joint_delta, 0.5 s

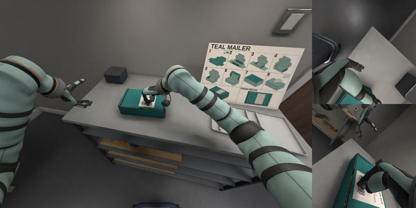R joints 74 29 -37 95 89 -86 27, 561 38 915, 6 12 -99, 45 88 14, 0, tips 11 42 101, 17 37 103, 3 39 103. L joints 48 53 4 119 113 -138 -105, 559 299 986, 91 -25 -34, 33 -9 94, 81, tips 12 10 103, 17 -87 105, 3 -90 105. Torso joints 155. Base. Head 0 31. Camera 211 0 1268, 70 0 -71, 0 -100 0

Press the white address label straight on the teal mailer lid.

R540542510540532465588581t501430490i501566492m500571489 L500501500501501500501500t500499500i500499499m500500499 B500500500 E499500
